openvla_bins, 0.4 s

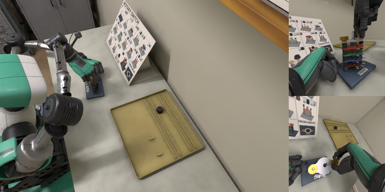R -261 -81 878, -2 57 82, 89 38 -24, 17, tips 16 28 125, 24 58 126, 6 61 125, -10 43 56, -22 41 51. L -258 -98 1020, 37 91 18, -88 28 39, 0, tips 21 -44 80, 17 -47 124, 6 -43 74, -10 -40 67, -22 -39 60. Base. Camera 806, 2 -58 -82

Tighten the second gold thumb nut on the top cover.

128 128 128 128 128 128 81 127 122 128 128 139 127 128 136 128 128 127 130 128 126 129 128 128 128 128 128 128 0 128 128 128 128 128 128 128 128 128 128 128 128 128 128 128 128 128 128
